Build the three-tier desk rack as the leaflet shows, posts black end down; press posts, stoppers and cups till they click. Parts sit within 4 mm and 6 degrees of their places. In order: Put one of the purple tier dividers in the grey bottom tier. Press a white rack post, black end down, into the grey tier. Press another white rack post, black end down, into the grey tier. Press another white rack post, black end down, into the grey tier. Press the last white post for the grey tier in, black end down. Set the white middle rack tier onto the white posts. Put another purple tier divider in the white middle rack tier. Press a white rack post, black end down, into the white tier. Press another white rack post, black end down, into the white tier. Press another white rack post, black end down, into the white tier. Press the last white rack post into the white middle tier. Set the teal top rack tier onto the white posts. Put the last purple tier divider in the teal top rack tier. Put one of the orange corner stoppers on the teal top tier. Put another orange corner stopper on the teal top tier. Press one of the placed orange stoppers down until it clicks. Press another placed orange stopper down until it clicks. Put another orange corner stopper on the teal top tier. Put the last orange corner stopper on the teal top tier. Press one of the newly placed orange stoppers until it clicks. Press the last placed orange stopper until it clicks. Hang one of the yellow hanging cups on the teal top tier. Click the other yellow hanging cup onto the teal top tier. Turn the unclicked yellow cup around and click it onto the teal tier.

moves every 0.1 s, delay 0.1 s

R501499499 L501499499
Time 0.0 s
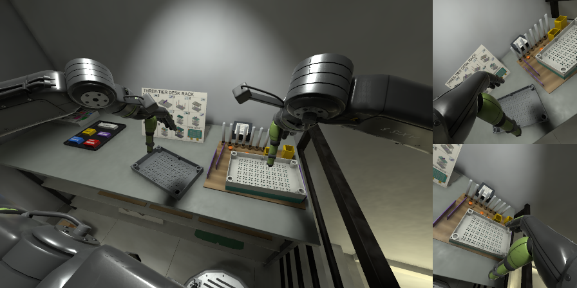C542 R539566325499600500536500593096t515488623i521606624m504606625r487607622l472604602e602533276 L458572341501600500465500406096t515512623i521394624m504394625r487393622l472396602e382536284 E522541

E490501
E465503
R500499498 E437505
E421506
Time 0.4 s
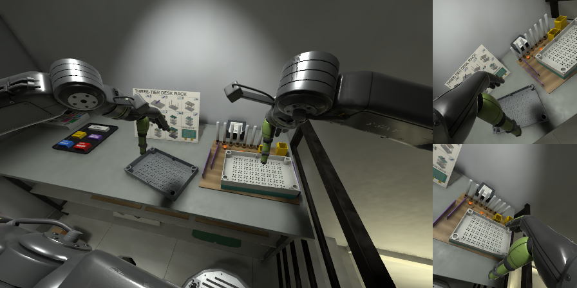C542 R528566329500600500525500597096t515488623i521606624m504606625r487607622l472604602e596533287 L446572335501600500476500403096t515512623i521394624m504394625r487393622l472396602e376536270 E515542

E427505
E452503
hold
hold
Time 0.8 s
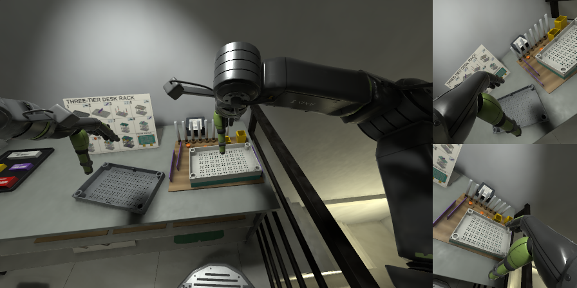C543 R503566333500600500500500600096t515488623i521606624m504606625r487607622l472604602e579532309 L421571318501600500501500400096t515512623i521394624m504394625r487393622l472396602e370536238 E501543

hold
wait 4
Lr500503501
Li501500500m501500500r500525500l501510505
Li502500500m502500500r501555484l504540505
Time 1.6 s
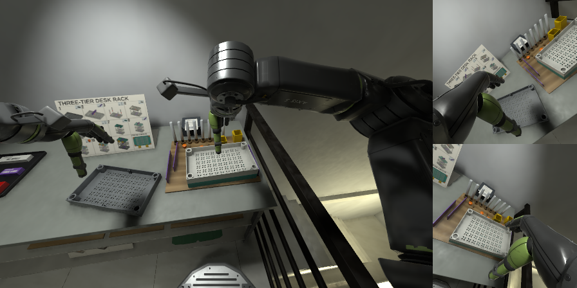C543 R502566333500600500499500600096t515488623i521606624m504606625r487607622l472604602e578532310 L421571317501600500502500400096t515512623i521394624m504394625r487395622l472396602e370536236 E500543

Li502500500r502559458l507562483
Lr502537446l506551456
Lr501512463l503524456
Lr501501485l500502474
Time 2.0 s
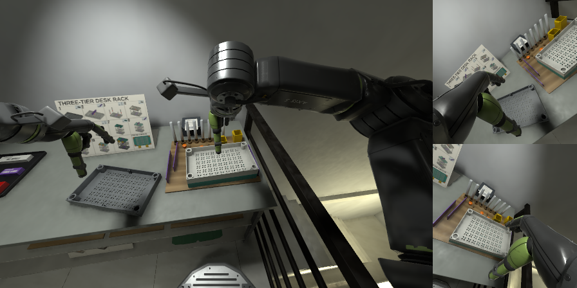C543 R502566333500600500499500600096t515488623i521606624m504606625r487607622l472604602e578532310 L421571317501600500502500400096t515512623i523394624m506394625r489460574l479462576e370536236 E500543

Lr501500496l500500494
Ll501500498
Rr500498500 Lr500500499l501500498
Ri501500500m501500500r500475500l501490505
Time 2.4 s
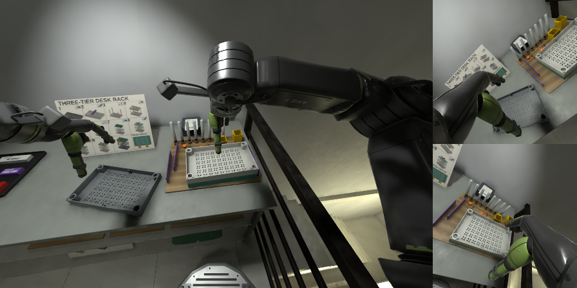C543 R502566333500600500499500600096t515488623i521606624m504606625r487606622l472604602e578532310 L421571317501600500502500400096t515512623i523394624m506394625r490460566l479462561e370535236 E500543

Ri502500500m502500500r501445484l504460505
Ri502500500r502441459l507438483
Rr502462446l506449456
Rr501488462l503476456
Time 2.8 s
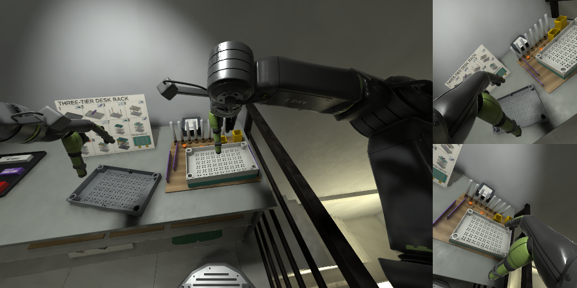C543 R502566333500600500499500600096t515488623i523605624m506606625r489541583l478541587e578532310 L421571317501600500502500400096t515512623i523394624m506394625r490460566l479461560e370535236 E500543

Rl500498474
Rl500500494
Rr501500499l501500498
R501500498499500501500l501500498
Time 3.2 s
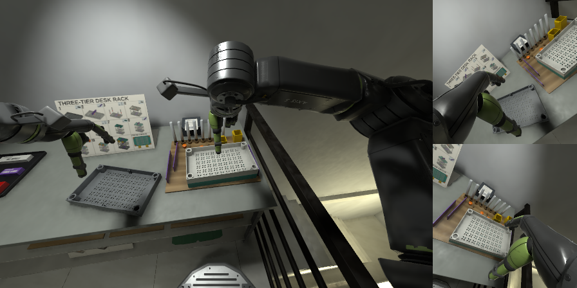C543 R502566333500600500499500600096t515488623i523606624m506606625r490540567l478538562e578532310 L421571317501600500502500400096t515512623i523394624m506394625r490460566l479461560e370535236 E500543

R499501497498500502500l501500498
R497503495496499504500l500500499
R495505492493499506500l500501499
R493506490491499507500e502506501
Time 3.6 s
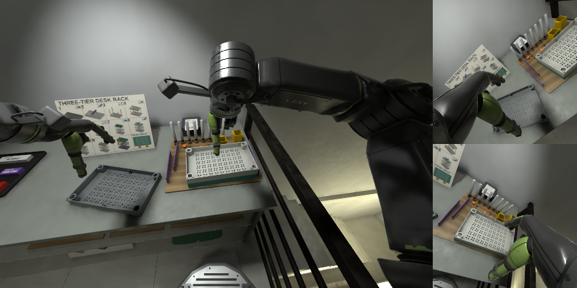C543 R500568331494600493498507600096t515488623i523606624m506606625r490540566l479539560e579535310 L421571317501600500502500400096t515512623i523394624m506394625r490460566l479461560e370536236 E500543

R491507487489499509500e503505500
R488507484486499512500e504510501
R486505482483499514500e505512501
R485502481481500516500e505514501
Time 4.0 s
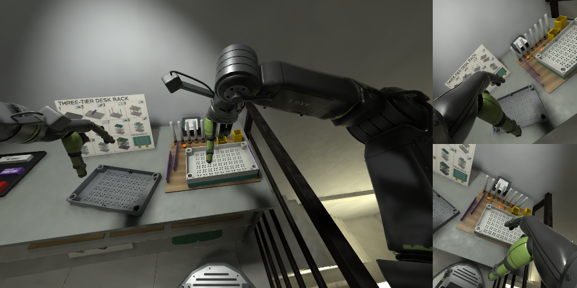C543 R494570323479594473494527596096t515488623i523606624m506606625r490540566l479539559e581538311 L421571317501600500502500400096t515512623i523394624m506394625r490460566l479461560e370536236 E500543

R484500478479501517500e506516501
R483495476477502519500e507516500
R482490476474503521500e509518499
R482483478472504523500e508521499
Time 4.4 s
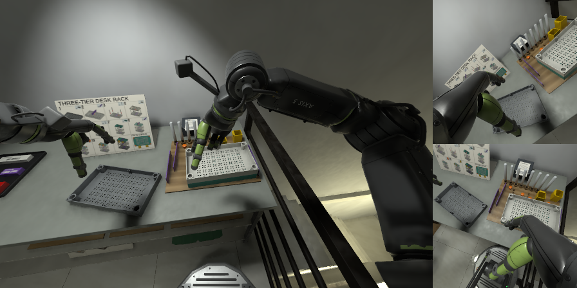C543 R485568313454569444485556582096t515488623i523606624m506606625r490540566l479539559e584546310 L421571317501600500502500400096t515512623i523394624m506394625r490460566l479461560e370536236 E500543

R484476481470505524500e509522498
R487469485467506524500e509524498
R489463490464508524500e508524497
R492459496463509524500e508522496
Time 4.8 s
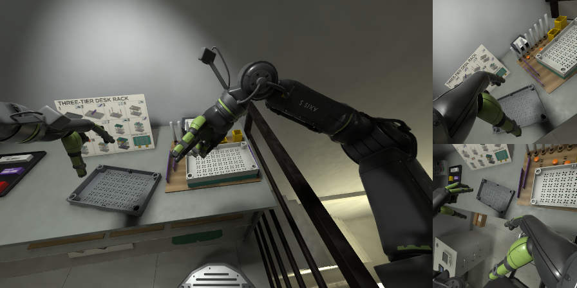C543 R477553306432516428467580550096t515488623i523606624m506606625r490540566l479539559e588555310 L421571317501600500502500400096t515512623i523394624m506394625r490460566l479461560e370536236 E500543

R496459503461509522500e509520495
R499460509459508521500e507521495 L501498498
R501463517458508519500e504518496
R503468524457508516500e503518496
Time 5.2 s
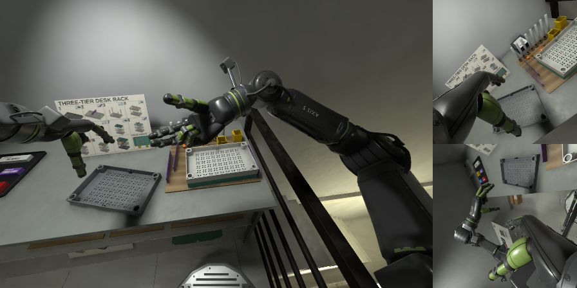C543 R476534310428455447445583504096t515488623i523606624m506606625r490540566l479539559e591563308 L421571317501600500502500400096t515512623i523394624m506394625r490460566l479461560e370536236 E500543

R505474531455508515500e502518496
R507481540453508514500e504517495
R509491548452509512500e503516495
R511501553451509510500e502516495
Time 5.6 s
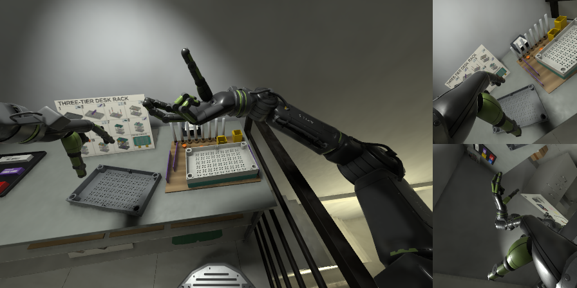C543 R478525330437422502428558461096t515488623i523606624m506606625r490540566l479539559e592570306 L421571317501600500502500400096t515512623i523394624m506394625r490460566l479461560e370536236 E500543

R512514555450509509500e503516494
R513527556449509508500e503516494
R514538555449509506500e503515494
R516547553449510505500e503513494
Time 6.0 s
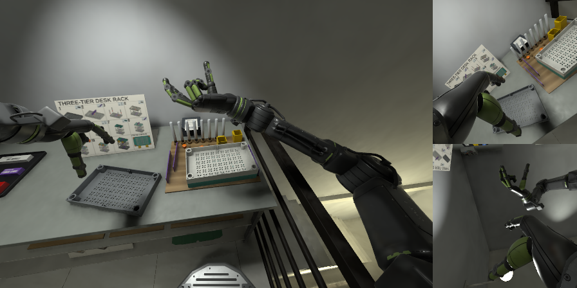C543 R484536357449443564418511444096t515488623i523606624m506606625r490540566l479539559e594576303 L421571317501600500502500400096t515512623i523394624m506394625r490460566l479461560e370536236 E500543

R521552550450512503500
R528554548453515499500
R536549543458517496500e506501496
R542541535463517495500e507499496
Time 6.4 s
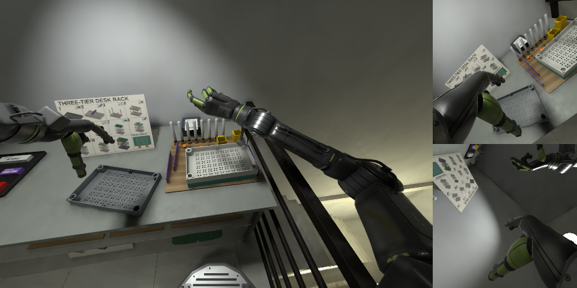C543 R496562379468502595407478469096t515488623i523606624m506606625r490540566l479539559e596579301 L421571317501600500502500400096t515512623i523394624m506394625r490460566l479461560e370536236 E500543

R545535525466515494500e507497497
R545530516469514493500e507496497
R543528506470511493500e507495497
R541525498471509494500e507494497
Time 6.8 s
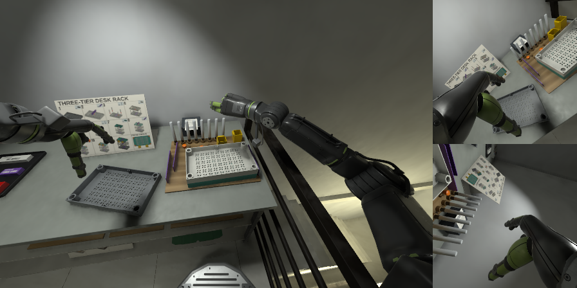C543 R515578387489549587402480499096t515488623i523606624m506606625r490540566l479539559e599577299 L421571317501600500502500400096t515512623i523394624m506394625r490460566l479461560e370536236 E500543

R537522490472507495500e507495497
R534519484473505496500e507495497 L501499499
R531515479474502496500e506496497
R527510476475500497500e505495498
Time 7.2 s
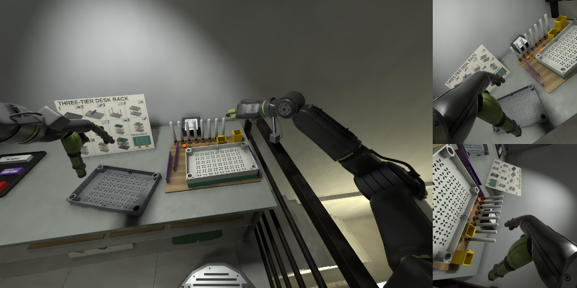C543 R530588380499580560401490512096t515488623i523606624m506606625r490540566l479539559e602575298 L421571317501600500502500400096t515512623i523394624m506394625r490460566l479461560e370536236 E500543

R524507474477499498500e505495498
R522503472479498498500e505496497
R520500472481497498500e504496498
R518499473483497498500e503496499
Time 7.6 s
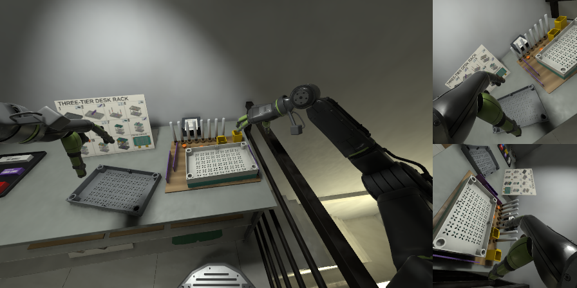C543 R540591367500595532401497511096t515488623i523606624m506606625r490540566l479539559e605573297 L420571317501600500502500400096t515512623i523394624m506394625r490460566l479461560e370536236 E500543

R517497475484496499500e503496499
R515495477486496499500e503497498
R513494479488496499500e502498499
R512494481490496500500
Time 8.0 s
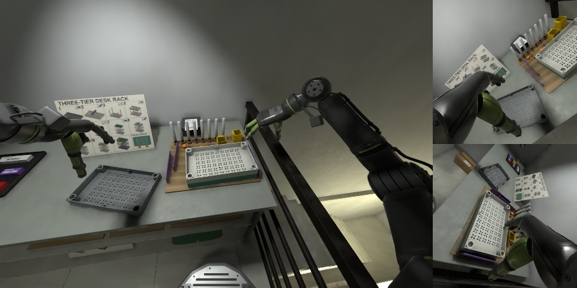C543 R547589357501599512400500506096t515488623i523606624m506606625r490540566l479539559e606572296 L420571317501600500502500400096t515512623i523394624m506394625r490460566l479461560e370536236 E500543

R511494483491496500500
R509494486493496500500
R506496489495497500500
R505497493497498500500
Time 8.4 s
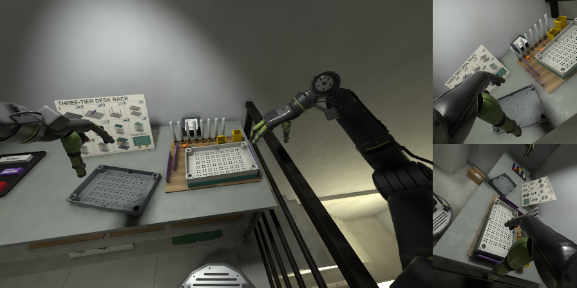C543 R550587350500600501400500500096t515488623i523606624m506606625r490540566l479539559e608571295 L420571317501600500502500400096t515512623i523394624m506394625r490460566l479461560e370536236 E500543

R503498496498499500500
hold
R500499498
hold
hold
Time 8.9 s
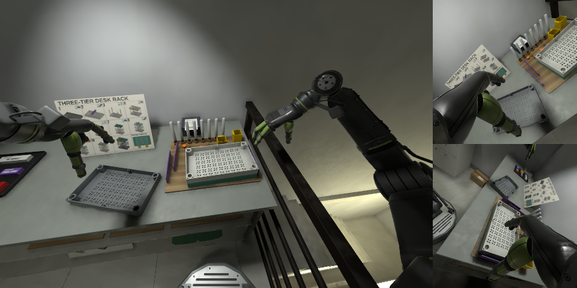C543 R551587349500600500400500499096t515488623i523606624m506606625r490540566l479539559e608571295 L420571317501600500502500400096t515512623i523394624m506394625r490460566l479461560e370536236 E500543

hold
hold
R501499499
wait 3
L500499499
L499500500
L496501501500501499500e498506498
L495503501500502498500e498511499
L494504502500503497500e497515498
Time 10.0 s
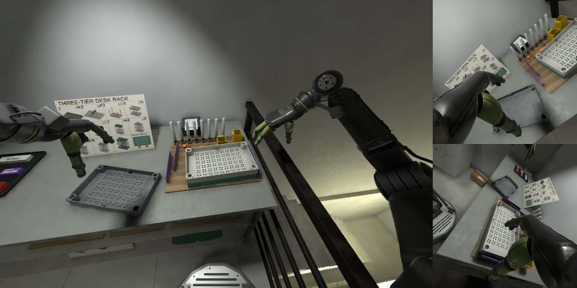C543 R551587349500600500400500499096t515488623i523606624m506606625r490540566l479539559e608571295 L419572318502600500501500400096t515512623i523394624m506394625r490460566l479461560e369539236 E500543

L493506503499504497500e497516499
L494507505499505497500e497519502
L496509506500506497500e498519504
L499510508500508497500e498521506
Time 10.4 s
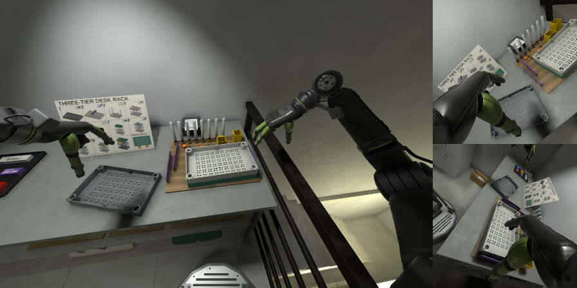C543 R551587349500600500400500499096t515488623i523606624m506606625r490540566l479539559e608571295 L417575320506600499494499400096t515512623i523394624m506394625r490460566l479461560e368547236 E500543

L503510510500510497500e499523510
Re501499500 L506513511500512497500e500523514
R501499499e498502501 L509512513501513498500e500520518
L513510514502513499500e502516520
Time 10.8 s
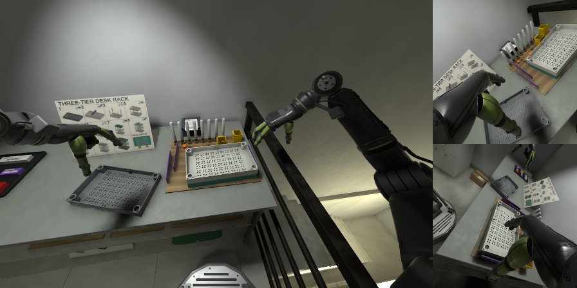C543 R551587349500600500400500499096t515488623i523606624m506606625r490540566l479539559e608571295 L418581325511599497478500402096t515512623i523394624m506394625r490460566l479461560e368556242 E500543

L516510514501514501500e503512523
L517508514501515502500e504509524
L518506514502515502500e506507525
L517506513503513503500e505504521
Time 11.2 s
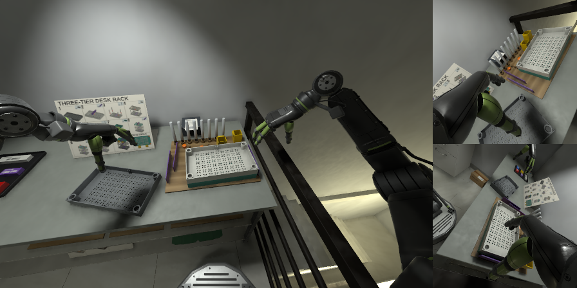C543 R551587349500600500400500499096t515488623i523606624m506606625r490540566l479539559e608571295 L425585332509600497457501410096t515512623i523394624m506394625r490460566l479461560e370561253 E500543

L516505511503512503500e505499519
L514502509502511503500e506499519
L512500507502509504500e505498516
L509501505502507503500e505498513
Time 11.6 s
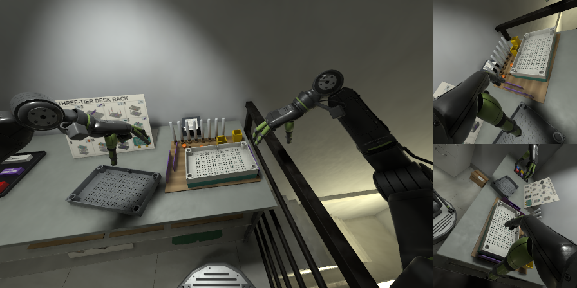C543 R551587349500600500400500499096t515488623i523606624m506606625r490540566l479539559e608571295 L431587337503600499442501419096t515512623i523394624m506394625r490460566l479461560e372560260 E500543

L506500503501505502500e502499507
L503499501
L501499500
hold
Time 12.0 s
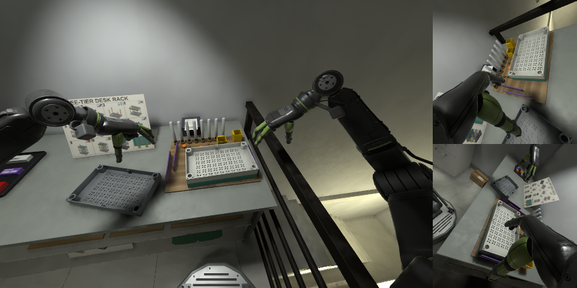C543 R551587349500600500400500499096t515488623i523606624m506606625r490540566l479539559e608571295 L433587338501600499437500422096t515512623i523394624m506394625r490460566l479461560e373560263 E500543

hold
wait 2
L501498498
hold
hold
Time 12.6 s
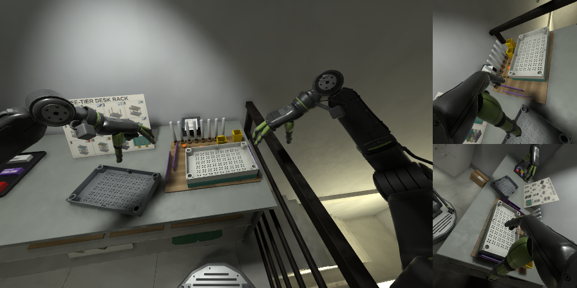C543 R551587349500600500400500499096t515488623i523606624m506606625r490540566l479539559e608571295 L433587338501600500437500422096t515512623i523394624m506394625r490460566l479461560e373560263 E500543

hold
B500501500
B500505500
B500512499
B501520498
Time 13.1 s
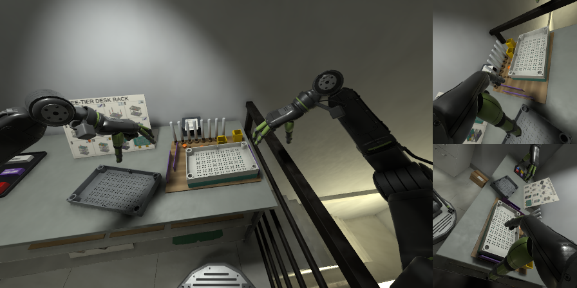C543 R551587349500600500400500499096t515488623i523606624m506606625r490540566l479539559e606571295 L433587338500600500437500422096t515512623i523394624m506394625r490460566l479461560e372560262 E500543

B501528497
R496498499 L496500499 B501535497
B502541496
B502547496
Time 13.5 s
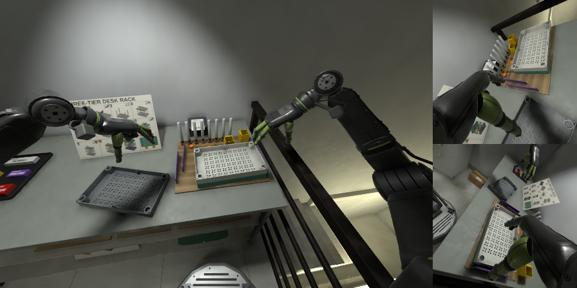C543 R551587349500600500400500499096t515488623i523606624m506606625r490540566l479539559e607571295 L433587338501600500437500422096t515512623i523394624m506394625r490460566l479461560e372560262 E500543

B502552495
B502557495
B502560494
B502562494
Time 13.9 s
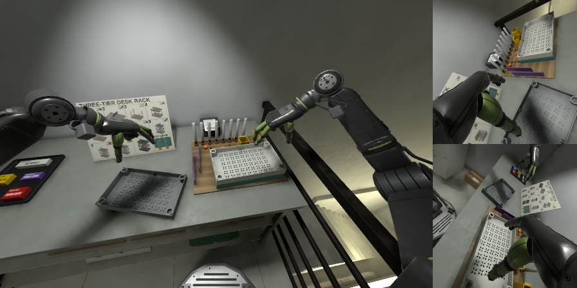C543 R551587349500600500400500499096t515488623i523606624m506606625r490540566l479539559e607571295 L433587338501600500437500422096t515512623i523394624m506394625r490460566l479461560e373560262 E500543

B502564494
B503565494
B503565494
B502564494
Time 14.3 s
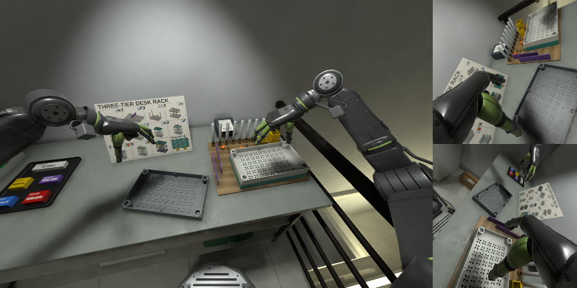C543 R551587349500600500400500499096t515488623i523606624m506606625r490540566l479539559e608571295 L433587338501600500437500422096t515512623i523394624m506394625r490460566l479461560e373560263 E500543

B502561495
B502558495
B502554495
B502549494
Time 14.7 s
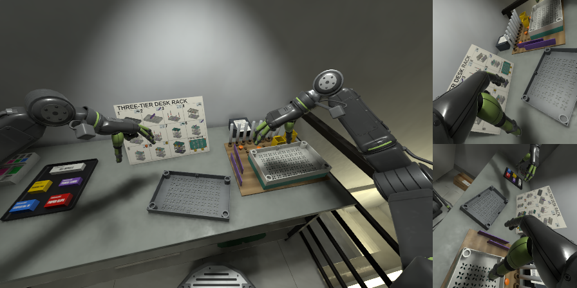C544 R551587349500600499400500499096t515488623i523606624m506606625r490540566l479539559e607571294 L433587338501600499437500422096t515512623i523394624m506394625r490460566l479461560e373560262 E500543

B502544495
B502538497
B501531498
B500524498
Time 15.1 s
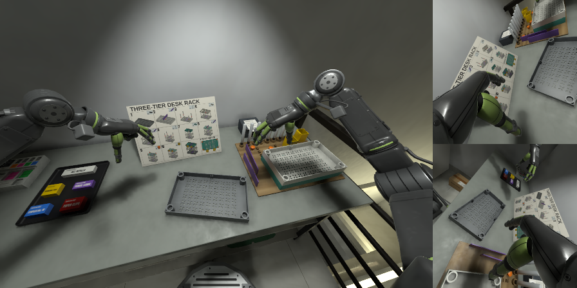C544 R551587348500600500400500499096t515488623i523606624m506606625r490540566l479539559e608571293 L433587337501600500437500422096t515512623i523394624m506394625r490460566l479461560e373559261 E500543

B500517499
B500508500
hold
hold
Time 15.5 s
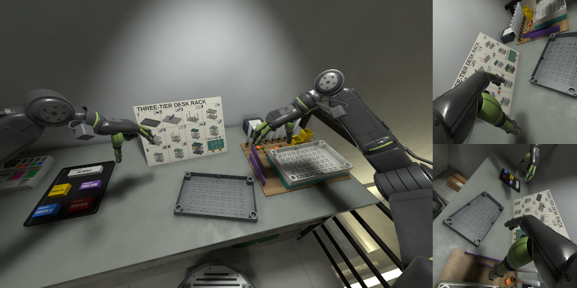C543 R552587348501600500400501499096t515488623i523606624m506606625r490540566l479539559e608571294 L433587338501600500437500422096t515512623i523394624m506394625r490460566l479461560e373559262 E500543

hold
hold
hold
hold
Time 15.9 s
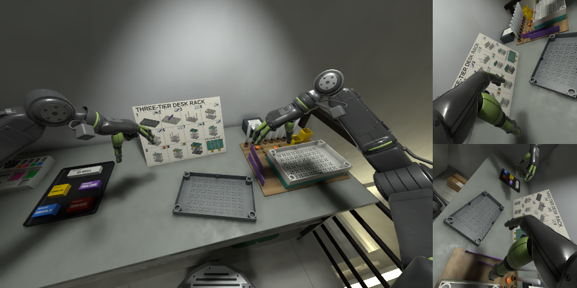C543 R551587349500600500400500499096t515488623i523606624m506606625r490540566l479539559e607571294 L433587338501600500437500422096t515512623i523394624m506394625r490460566l479461560e373559262 E500543

hold
hold
R500506498500499500500t500505501i500492501m500494500
R500516499500497500500t500512501i500485501m500488500
R499530499500494500500t500513501i501486501m500488500
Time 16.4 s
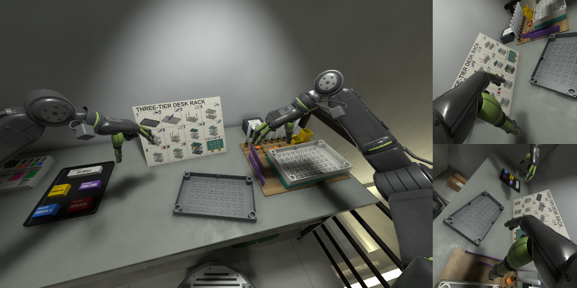C543 R551589348500600499400500498096t515491624i523600625m506603625r490540566l479539559e607573294 L433587338501600500437500422096t515512623i523394624m506394625r490460566l479461560e373559262 E500543

R498542499500492500500t500513500i501489500m500488500
R497549499500491500500t500512500i500489500m500488500
R497551499500491500500t500513500i500489500m500488500
R498549499501493500500t500513500i500489500m500488500
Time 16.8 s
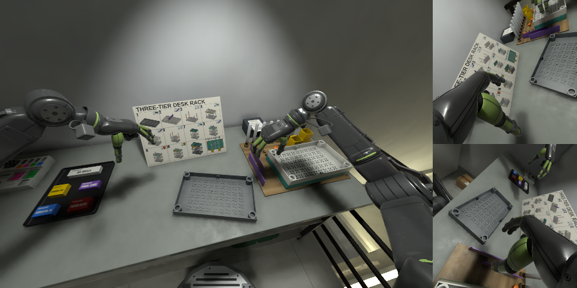C543 R551608348500600499401500486062t515508624i524584626m506586625r490540566l479539559e605581292 L433587338501600500437500422096t515512623i523394624m506394625r490460566l479461560e373559262 E500543

R500544498501494500500t500511500i500488500m500488500
R500531498t500510500i500488500m500488500
R500518499500499500500t500509500i500494500m501489500
R500507499t500504500i500496500m501495500
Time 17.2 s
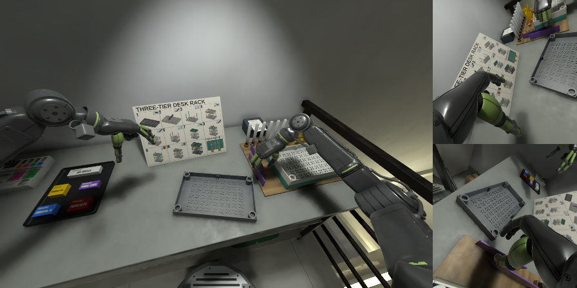C543 R550625348500600500402500479034t515521624i524569626m506571625r490540566l479539559e604587291 L433587338501600500437500422096t515512623i523394624m506394625r490460566l479461560e373559262 E500543

Rt500503500m500497500
R499499499t500501500i500498500
Rt500507499i499495499m500495499r500500498l500500499
Rt500503499i500498499m500498499r499500500l500499500
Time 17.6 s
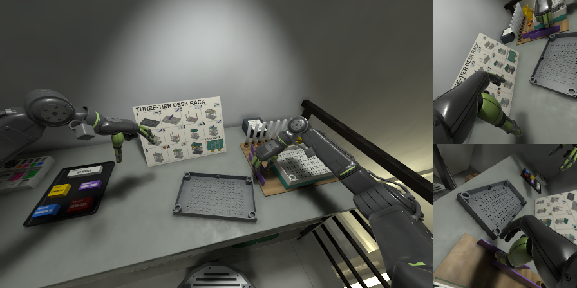C543 R550626348500600500402500479026t515525624i524566626m506567625r490540566l479539559e603587290 L433587338501600500437500422096t515512623i523394624m506394625r490460566l479461560e373559262 E500543

Rt500501500i500501500m500501500
Rr500500501l500500501
R499498499
hold
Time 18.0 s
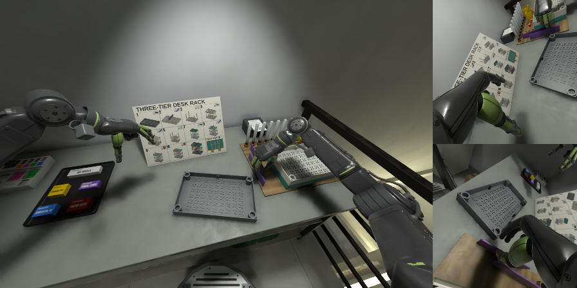C543 R550626348500600500402500479024t515527624i524566625m506567625r490540566l478539560e603587290 L433587338501600500437500422096t515512623i523394624m506394625r490460566l479461560e373559262 E500543

hold
hold
R500502499500499500500
R500507498
R500513498
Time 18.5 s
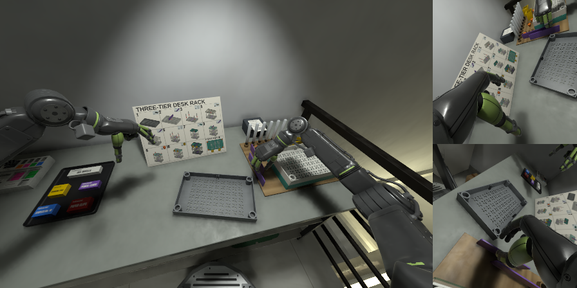C543 R550628348500600499402500478024t515527624i524566625m506567625r490540566l478539560e603588290 L433587338501600500437500422096t515512623i523394624m506394625r490460566l479461560e373559262 E500543

R501517498e500503498
R501518498
R501516499
R499512499
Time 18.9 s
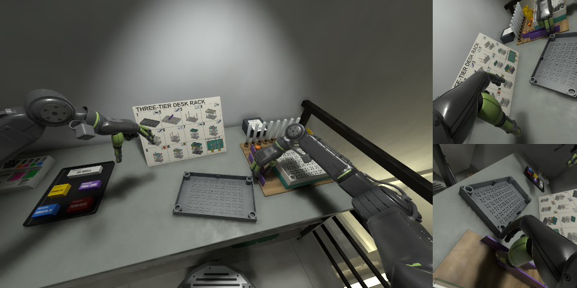C543 R551635348500600499402500478024t515527624i524566625m506567625r490540566l478539560e603590289 L433587338501600500437500422096t515512623i523394624m506394625r490460566l479461560e373559262 E500543

R499506499
R499502499
R500500499
hold
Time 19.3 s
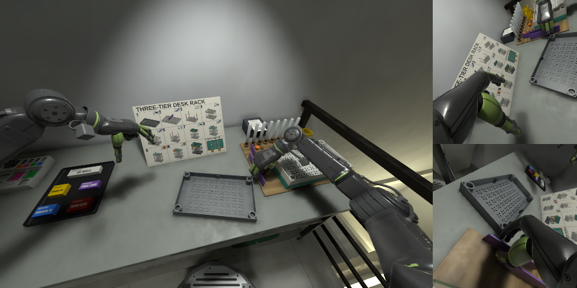C543 R551637348500600499402500478024t515527624i524566625m506567625r490540566l478539560e602591289 L433587338501600500437500422096t515512623i523394624m506394625r490460566l479461560e373559262 E500543

hold
Rt500505500i500495500m500495500
hold
Rt500505500i500494500m500495500
Rt500504500i500494500m500495500
